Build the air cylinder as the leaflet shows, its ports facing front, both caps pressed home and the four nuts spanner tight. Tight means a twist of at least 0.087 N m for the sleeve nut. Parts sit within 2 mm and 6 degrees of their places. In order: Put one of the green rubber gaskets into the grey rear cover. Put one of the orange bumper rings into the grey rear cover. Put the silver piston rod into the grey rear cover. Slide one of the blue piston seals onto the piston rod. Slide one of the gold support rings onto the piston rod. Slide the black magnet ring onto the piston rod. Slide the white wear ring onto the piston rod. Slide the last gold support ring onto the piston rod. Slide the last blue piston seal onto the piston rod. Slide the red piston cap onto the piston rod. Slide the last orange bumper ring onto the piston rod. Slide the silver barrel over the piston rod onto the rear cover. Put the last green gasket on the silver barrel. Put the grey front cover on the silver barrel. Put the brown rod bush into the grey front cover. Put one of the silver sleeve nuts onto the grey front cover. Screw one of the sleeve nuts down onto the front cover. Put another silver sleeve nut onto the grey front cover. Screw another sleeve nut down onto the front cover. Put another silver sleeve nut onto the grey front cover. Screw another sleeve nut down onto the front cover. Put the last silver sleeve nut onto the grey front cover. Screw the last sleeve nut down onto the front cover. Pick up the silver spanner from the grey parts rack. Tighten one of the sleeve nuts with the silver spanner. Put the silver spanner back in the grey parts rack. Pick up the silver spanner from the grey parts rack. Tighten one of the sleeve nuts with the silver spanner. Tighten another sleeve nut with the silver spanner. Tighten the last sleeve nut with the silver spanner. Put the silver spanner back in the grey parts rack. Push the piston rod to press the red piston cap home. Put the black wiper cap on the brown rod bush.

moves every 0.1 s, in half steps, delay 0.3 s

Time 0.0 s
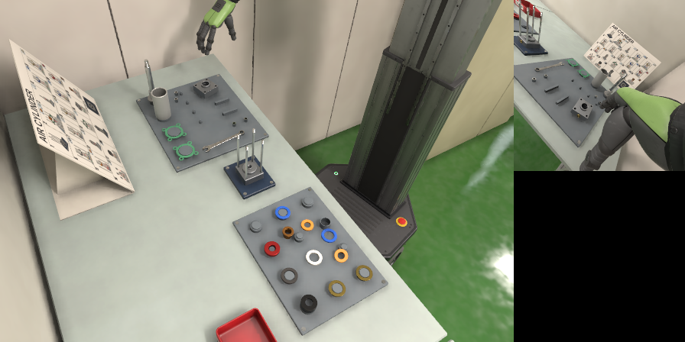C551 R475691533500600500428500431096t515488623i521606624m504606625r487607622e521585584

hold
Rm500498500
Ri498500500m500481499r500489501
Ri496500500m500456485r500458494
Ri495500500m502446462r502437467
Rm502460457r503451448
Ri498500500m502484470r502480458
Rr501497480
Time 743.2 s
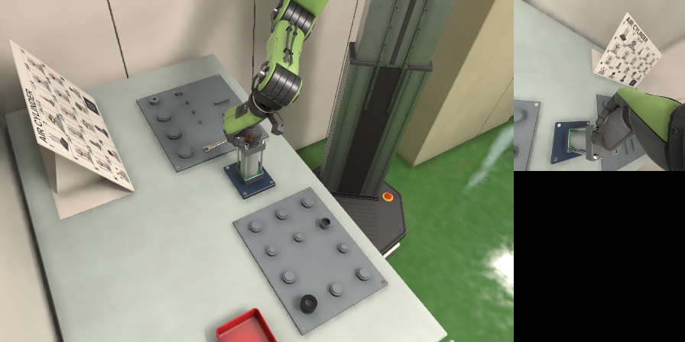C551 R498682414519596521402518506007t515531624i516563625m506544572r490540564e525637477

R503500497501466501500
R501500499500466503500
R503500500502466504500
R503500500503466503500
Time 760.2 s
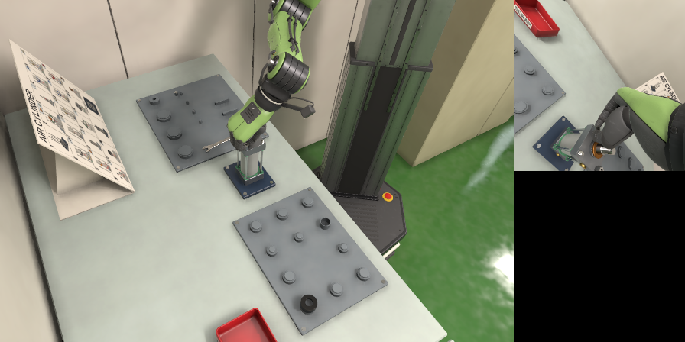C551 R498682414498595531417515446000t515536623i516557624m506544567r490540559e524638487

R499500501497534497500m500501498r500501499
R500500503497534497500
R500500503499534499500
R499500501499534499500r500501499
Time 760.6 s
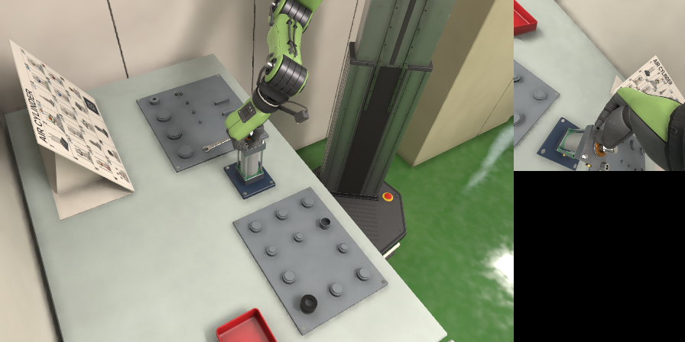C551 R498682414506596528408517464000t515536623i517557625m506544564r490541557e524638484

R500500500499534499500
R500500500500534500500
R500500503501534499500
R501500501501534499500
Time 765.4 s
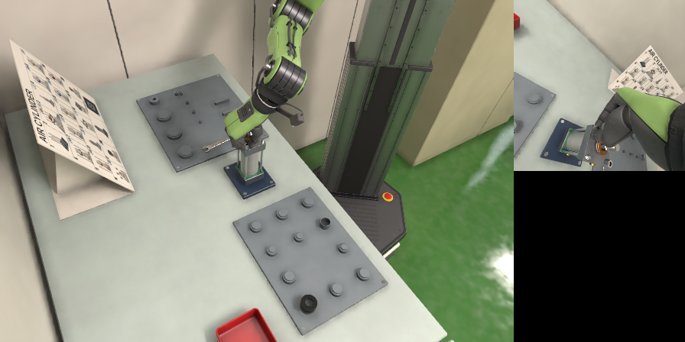C551 R498682414512596526404518478000t516537624i516558625m507544565r490542557e524638481

R501500501501534499500
R501502501501534499500
R501500501501530501500
R501500501501524501500i501492497
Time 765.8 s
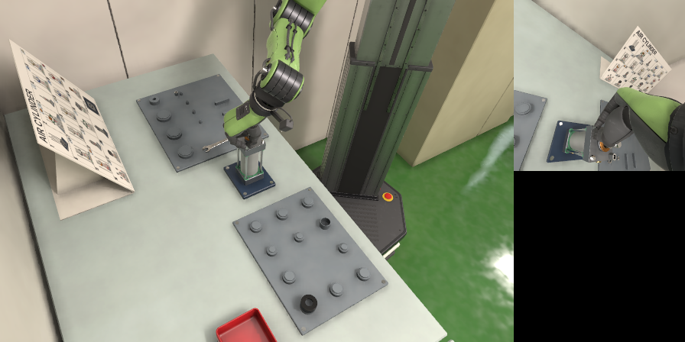C551 R498682414518596521402518502000t515539623i517554624m507545563r490544555e525637476

R501500501501514501500t501503499i500496499
Rt500499500i500502500m500500501
Rt500497500i500503500
R501502501t500495500i500504500r500499501
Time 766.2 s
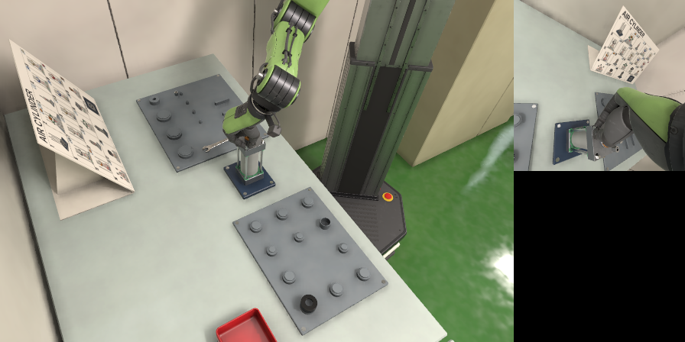C551 R498682414522596518404518522000t515539623i516554624m507545563r490544555e525637473

Ri499503500m500499501
Rt500497500i499503500m500499503r500498504
Rt500498501m500499503
Ri500502501m499499504r500499503
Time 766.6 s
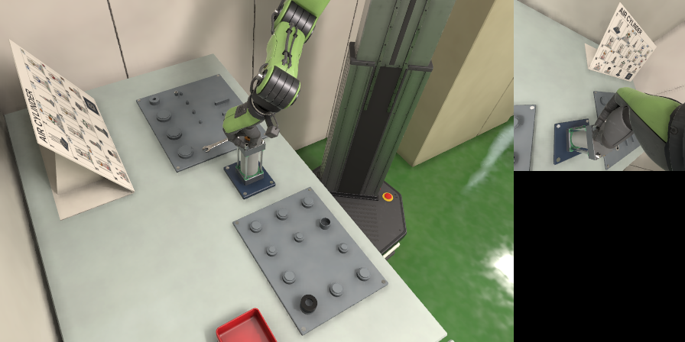C551 R498682414522596518404518523002t514535623i516559625m507545564r490543556e525637473

Rt501498501m499500504r500499503
Ri500501500m499500504r500499503
Ri499501500r500500503
Rr500500502
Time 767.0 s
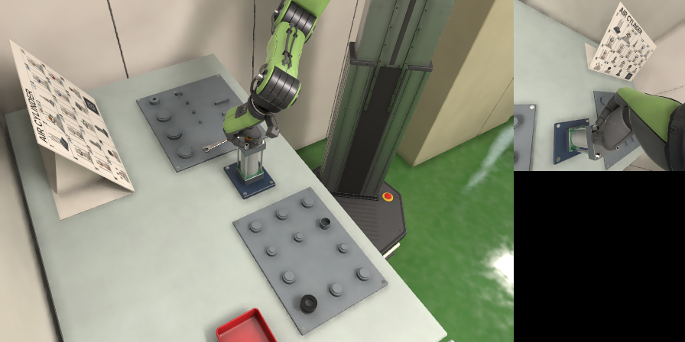C551 R498682414522596518404518523005t514532624i516562625m507543568r490541560e525637473

Rm500500501
R501500499500494500500t500499500m500500502r500500501
R501500499500486500500r500500501
R500500500499478499500r500500501
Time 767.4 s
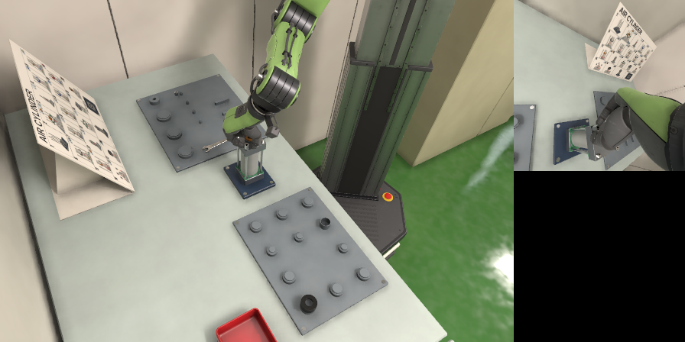C551 R498682414522596518404518523007t515531624i515563625m506544571r490541563e525637473

R500500500497470500500i500501500m500500501r500500501
R503498500500466500500r500500501
R503498497500466500500m500500501r500500501
R503500497500466500500
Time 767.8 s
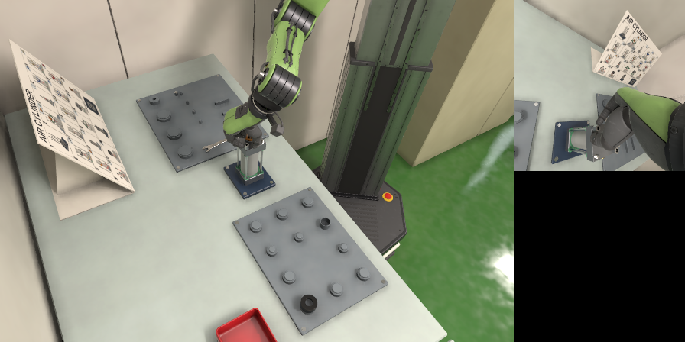C551 R498682414520596520402518511008t515530624i515563625m506544573r490541564e525637475

R501500499501466501500
R503500500501466501500
R501500499501466501500r500500501
R501500499501468501500
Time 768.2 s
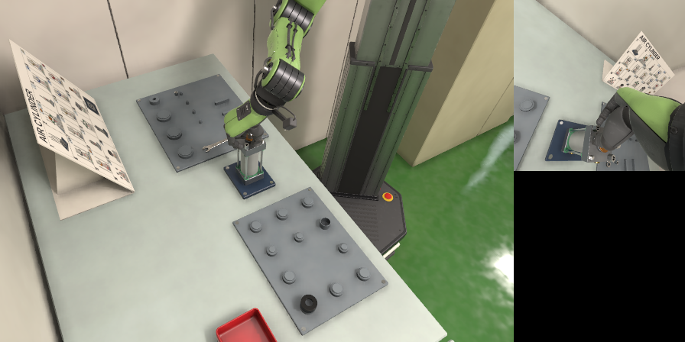C551 R498682414513596525403518484008t515531624i515564625m506544574r490541565e524638480

R504500498503468503500
R504500498503468503500
R503502500502466504500t500501500i500499500
R503500500502470504500t500503499i500497499r500500499
